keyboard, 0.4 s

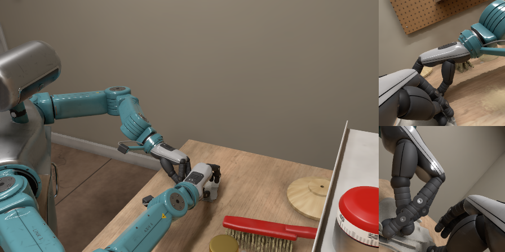R 25 614 782, 34 78 53, 42 -63 65, 25, tips 15 27 124, 21 67 125, 4 67 126. L -54 623 781, 17 87 -45, -91 32 27, 0, tips 12 -63 118, 21 -44 123, 5 -40 121. Camera 642, -2 48 88, 100 5 0

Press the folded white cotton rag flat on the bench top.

R> d5 s3 z4
